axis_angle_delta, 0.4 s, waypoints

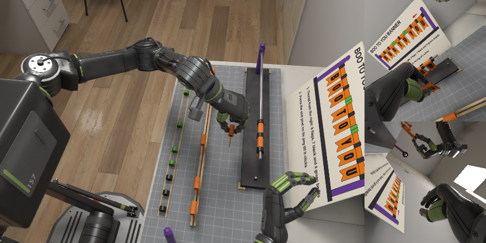R 734 7 238, 83 55 12, -56 79 27, 6, tips 15 36 124, 21 58 125, 4 58 125, -13 58 122, -28 60 109. L 566 204 136, 0 0 -100, -100 -1 0, 2, tips 15 -34 124, 16 -58 126, 7 -45 63, -11 -42 56, -22 -41 51. Base. Camera 561 -283 844, -16 57 -81, 98 17 -7

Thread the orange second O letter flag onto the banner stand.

right position: 0.0 0.0 0.0; gripper: 0.7; index: 0.0 -0.1 0.0; middle: 0.0 0.0 0.0; ring: 0.0 0.0 0.0; little: 0.0 0.0 0.0
left position: 2.3 -7.8 0.1; rotation: -0.06 -0.99 0.13 0.2; gripper: 0.0; thumb: 0.1 -1.1 -0.3; index: 0.2 1.1 -0.4; middle: 0.0 0.0 0.0; ring: 0.0 0.0 0.0; little: 0.0 0.0 0.0
